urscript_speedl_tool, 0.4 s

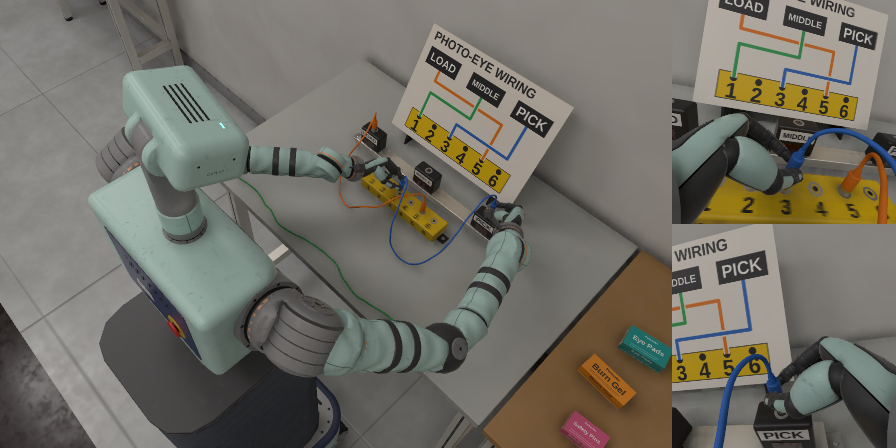R 385 1095 791, -37 56 74, 90 0 44, 4, tips 13 27 105, 14 49 106, 6 37 52. L 166 1138 899, 73 53 -42, -49 -1 -87, 3, tips 12 -28 104, 13 -50 105, 6 -38 53. Base. Camera 1212, 0 83 56, 100 0 0

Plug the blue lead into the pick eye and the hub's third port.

speedl(in_tool([-0.001, -0.001, 0.000, 0.00, 0.00, 0.00]), a=5) # right
rq_move(255) # right
set_thumb([0.000, 0.000, 0.000]) # right
set_index([0.000, 0.000, 0.000]) # right
set_middle([0.000, 0.000, 0.002]) # right
speedl(in_tool([-0.001, 0.000, 0.001, 0.00, 0.03, -0.01]), a=5) # left
rq_move(255) # left
set_thumb([0.000, 0.000, 0.000]) # left
set_index([0.000, 0.000, 0.000]) # left
set_middle([0.000, 0.000, 0.000]) # left
set_base([0.000, 0.000, 0.000])
